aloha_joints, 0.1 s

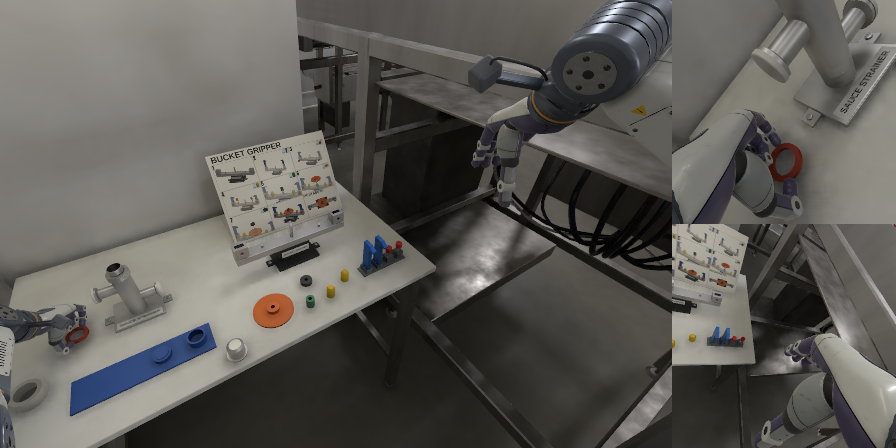R joints 89 46 -59 104 -114 98 -131, 582 -211 1289, 0 0 -100, 100 0 0, 96, tips 15 -12 123, 21 106 124, 4 106 125, -13 107 122, -28 104 102. L joints 31 39 23 32 43 -49 -45, 542 676 827, 0 1 -100, -98 -20 -1, 28, tips 16 -18 108, 16 -76 110, 6 -44 70, -10 -40 62, -21 -40 56. Torso joints 815. Base. Camera 136 6 1539, 78 5 -62, 6 -100 0
[0.545, 0.680, 0.399, 0.564, 0.757, -0.859, -0.793, 0.29, 0.016, -0.018, 0.108, 0.016, -0.076, 0.110, 0.006, -0.044, 0.070, -0.010, -0.040, 0.062, -0.021, -0.040, 0.056, 1.559, 0.795, -1.030, 1.807, -1.995, 1.704, -2.282, 1.00, 0.015, -0.012, 0.123, 0.021, 0.106, 0.124, 0.004, 0.106, 0.125, -0.013, 0.107, 0.122, -0.028, 0.104, 0.102, 0.815, 0.000, 0.000, 0.000]

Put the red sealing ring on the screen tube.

[0.500, 0.689, 0.401, 0.693, 0.738, -0.933, -0.707, 0.26, 0.015, -0.019, 0.108, 0.015, -0.075, 0.109, 0.006, -0.044, 0.067, -0.010, -0.040, 0.060, -0.021, -0.040, 0.055, 1.559, 0.795, -1.031, 1.806, -1.995, 1.703, -2.282, 1.00, 0.015, -0.012, 0.123, 0.021, 0.106, 0.124, 0.004, 0.106, 0.125, -0.013, 0.107, 0.122, -0.028, 0.104, 0.102, 0.815, 0.000, 0.000, 0.000]
